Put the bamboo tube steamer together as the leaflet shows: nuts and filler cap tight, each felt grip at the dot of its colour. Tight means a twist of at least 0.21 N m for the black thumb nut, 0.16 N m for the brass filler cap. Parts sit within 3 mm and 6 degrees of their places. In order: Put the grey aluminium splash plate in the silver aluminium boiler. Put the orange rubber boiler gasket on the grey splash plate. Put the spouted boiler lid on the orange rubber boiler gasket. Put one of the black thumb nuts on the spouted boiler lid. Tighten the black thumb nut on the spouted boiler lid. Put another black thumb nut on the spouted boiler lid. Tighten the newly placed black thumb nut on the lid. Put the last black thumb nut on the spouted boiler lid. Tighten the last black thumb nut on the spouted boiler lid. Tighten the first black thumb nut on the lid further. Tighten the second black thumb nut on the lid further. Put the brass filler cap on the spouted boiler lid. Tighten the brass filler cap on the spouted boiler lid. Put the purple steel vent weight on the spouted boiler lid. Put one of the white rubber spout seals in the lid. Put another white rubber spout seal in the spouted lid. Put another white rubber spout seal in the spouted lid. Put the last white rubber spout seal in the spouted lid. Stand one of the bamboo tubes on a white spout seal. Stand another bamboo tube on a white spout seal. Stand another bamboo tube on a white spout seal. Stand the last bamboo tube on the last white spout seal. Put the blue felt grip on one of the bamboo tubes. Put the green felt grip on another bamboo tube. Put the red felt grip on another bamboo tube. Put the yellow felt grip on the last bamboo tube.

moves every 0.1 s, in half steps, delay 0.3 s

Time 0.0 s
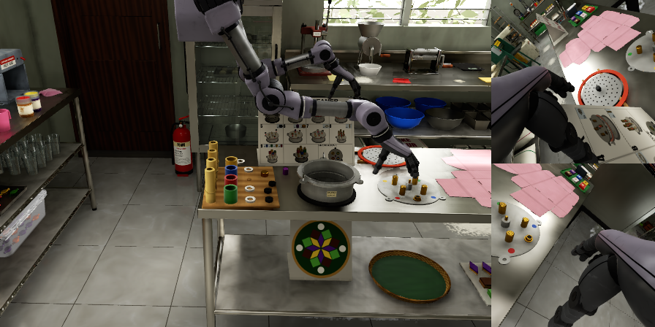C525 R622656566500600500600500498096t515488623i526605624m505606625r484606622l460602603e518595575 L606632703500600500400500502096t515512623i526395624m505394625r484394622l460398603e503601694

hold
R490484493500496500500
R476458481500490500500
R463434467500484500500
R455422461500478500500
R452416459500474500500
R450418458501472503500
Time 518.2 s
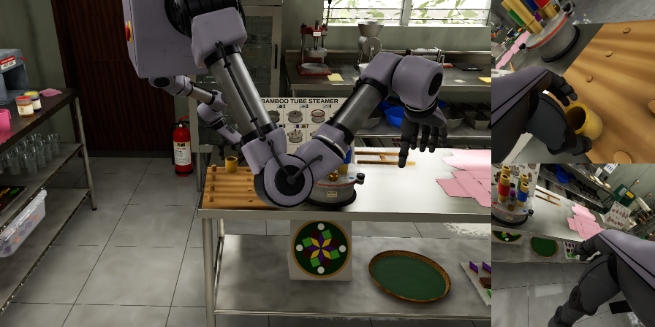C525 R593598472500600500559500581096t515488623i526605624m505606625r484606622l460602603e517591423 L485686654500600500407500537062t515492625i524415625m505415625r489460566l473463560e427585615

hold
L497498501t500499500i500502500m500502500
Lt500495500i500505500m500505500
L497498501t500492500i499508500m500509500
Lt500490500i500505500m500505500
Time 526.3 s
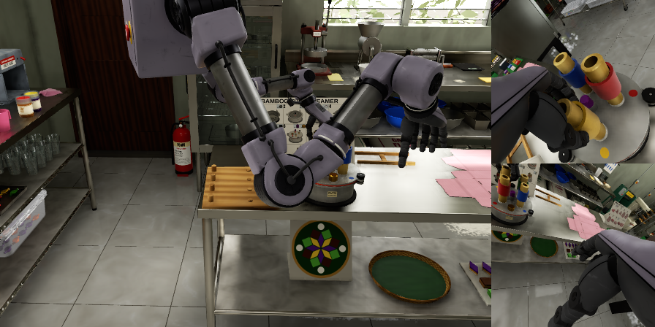C525 R593598472500600500559500581096t515488623i526605624m505606625r484606622l460602603e517591423 L568651621500600500414500552045t515484624i523424625m505423625r488457556l472460551e482592594

L500500500t500508500i501492500m500492500r500501505l500501504
Lm500494500
Lr500501505l500501504
Lt500501500r500501505l500501504
Lr500501505l500501504
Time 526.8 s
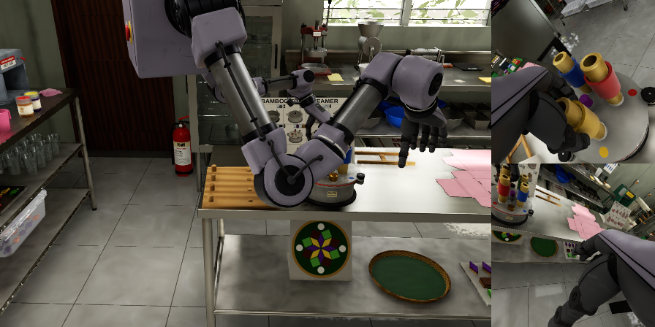C525 R593598472500600500559500581096t515488623i526605624m505606625r484606622l460602603e517591423 L568651621500600500414500552058t515490624i524417625m505416625r488458558l472461553e482592594

L500498500r500501504l500501504
hold
L500486500
L500468500
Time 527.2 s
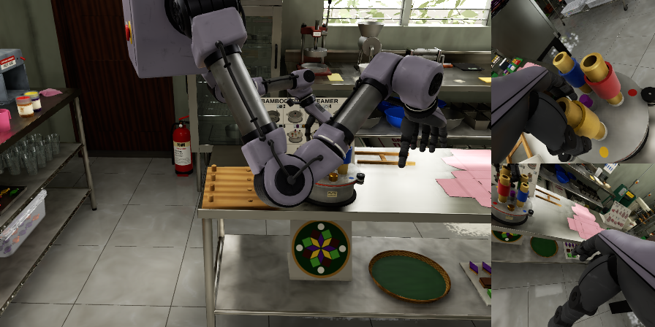C525 R593598472500600500559500581096t515488623i526605624m505606625r484606622l460602603e517591423 L568651621500600500414500552062t515492624i524415625m505415625r489459565l473462558e482592594

L500448500
L498434499
L490428497500492500500
L480428496500476500500
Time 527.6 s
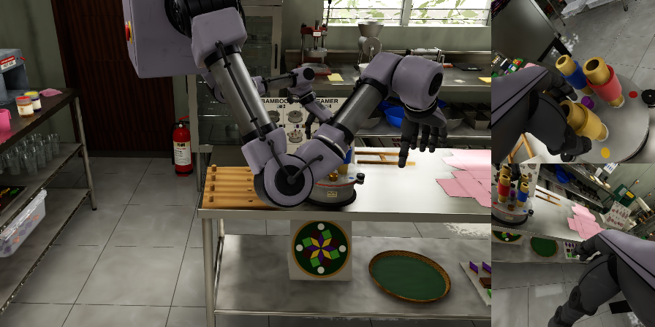C525 R593598472500600500559500581096t515488623i526605624m505606625r484606622l460602603e517591423 L568647621500600500414500552062t515492624i524415625m505415625r489460566l473462560e481592594

L467436494499466502500
L460446495500462500500
L455454495500462500500
L453458491500460500500
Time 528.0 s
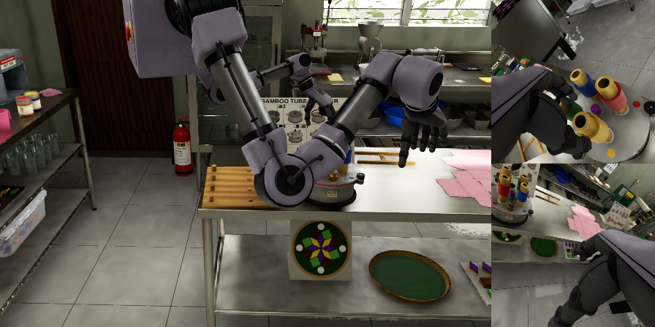C525 R593598472500600500559500581096t515488623i526605624m505606625r484606622l460602603e517591423 L565631621500600500409500542062t515492624i524415625m505415625r489460566l473462560e473595594

L449458489499464502500
L446454492499468502500
L455464495500476500500
L479482498
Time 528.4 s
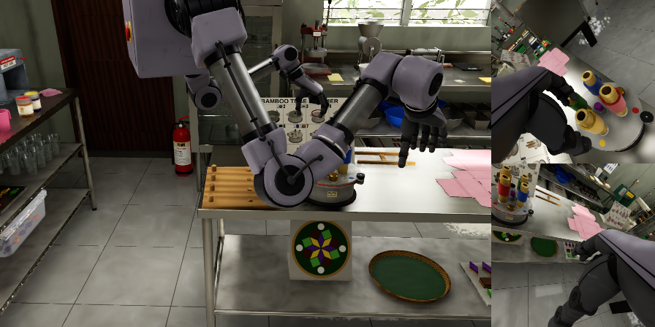C525 R593598472500600500559500581096t515488623i526605624m505606625r484606622l460602603e517591423 L557622620500600501402500519062t515492624i524415625m505415625r489460566l473462560e465599592

hold
L502500501
hold
hold
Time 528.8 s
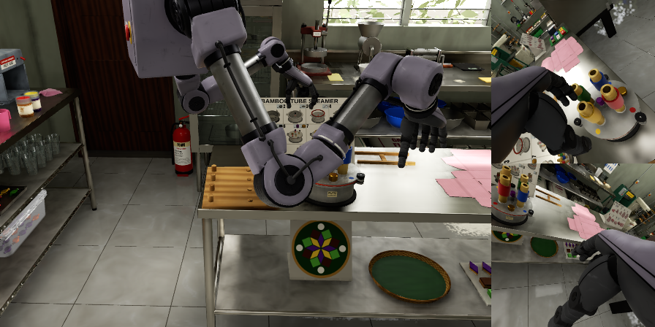C525 R593598472500600500559500580096t515488623i526605624m505606625r484606622l460602603e517591423 L548615618500600501400500502062t515492624i524415625m505415625r489460566l473462560e457600591

hold
hold
hold
hold
